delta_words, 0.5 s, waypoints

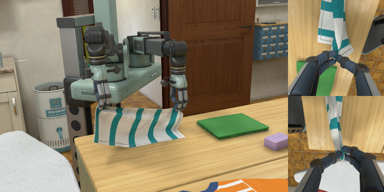R -171 363 1087, 0 100 0, 46 0 -89, 0, tips 0 7 141, 12 24 146, -12 24 146. L 124 452 1263, -2 100 -1, -46 0 89, 0, tips 0 7 142, 12 -6 145, -12 -6 145. Camera 1404, -1 30 95, 100 4 0

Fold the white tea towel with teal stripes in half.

R right 18 down 7 away 9t500513491i500486496m500485495 L left 1 down 49 away 2t500484492i500514493m500515492
